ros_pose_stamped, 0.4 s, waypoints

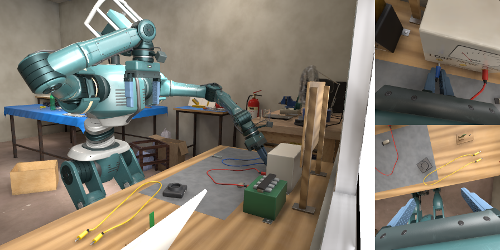R 363 -205 304, 0 0 -100, 0 -100 0, 110. L 645 239 45, 57 -1 -82, -2 -100 0, 11. Base. Camera 904 -834 375, -51 84 -17, 85 52 2
right_pose: {position: {x: 0.3626, y: -0.2053, z: 0.3041}, orientation: {x: -1.000, y: 0.000, z: 0.000, w: 0.000}}
right_gripper: {position: 0.1100}
left_pose: {position: {x: 0.6446, y: 0.2391, z: 0.0448}, orientation: {x: 0.954, y: -0.008, z: 0.300, w: 0.001}}
left_gripper: {position: 0.0109}
base: {forward: 0.0000, left: 0.0000, turn_left: 0.000}

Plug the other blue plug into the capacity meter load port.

right_pose: {position: {x: 0.3625, y: -0.2052, z: 0.3041}, orientation: {x: -1.000, y: 0.000, z: 0.000, w: 0.000}}
left_pose: {position: {x: 0.6488, y: 0.2392, z: 0.0447}, orientation: {x: 0.954, y: -0.008, z: 0.300, w: 0.001}}
left_gripper: {position: 0.0000}
base: {forward: 0.0001, left: 0.0000, turn_left: 0.000}
